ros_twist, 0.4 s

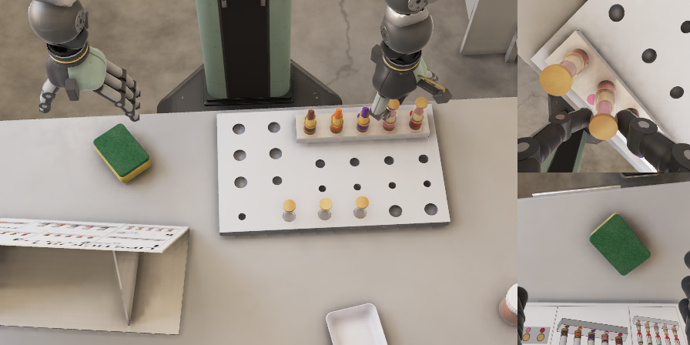R 450 -251 1076, 0 0 -100, 0 100 0, 126, tips 0 -75 145, 23 74 147, 0 74 147, -23 74 147. L 426 262 1001, -4 3 -100, 71 -70 -5, 17, tips 0 18 145, 23 -86 141, 0 -16 146, -23 -85 142. Base. Camera 1197 31 2255, -46 0 -89, 3 100 -2

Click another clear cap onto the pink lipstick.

right_twist: {linear: {x: 0.000, y: 0.000, z: 0.000}, angular: {x: 0.00, y: 0.00, z: 0.00}}
right_gripper: {position: 0.126}
right_thumb: {thumb_x: 0.000, thumb_y: 0.000, thumb_z: 0.000}
right_index: {index_x: 0.000, index_y: 0.000, index_z: 0.000}
right_middle: {middle_x: 0.000, middle_y: 0.000, middle_z: 0.000}
right_ring: {ring_x: 0.000, ring_y: 0.000, ring_z: 0.000}
left_twist: {linear: {x: -0.002, y: 0.000, z: 0.017}, angular: {x: 0.00, y: 0.00, z: 0.00}}
left_gripper: {position: 0.002}
left_thumb: {thumb_x: 0.000, thumb_y: 0.000, thumb_z: 0.000}
left_index: {index_x: 0.000, index_y: 0.000, index_z: 0.000}
left_middle: {middle_x: 0.000, middle_y: 0.000, middle_z: 0.000}
left_ring: {ring_x: 0.000, ring_y: 0.000, ring_z: 0.000}
cmd_vel: {linear: {x: 0.000, y: 0.000}, angular: {z: 0.000}}
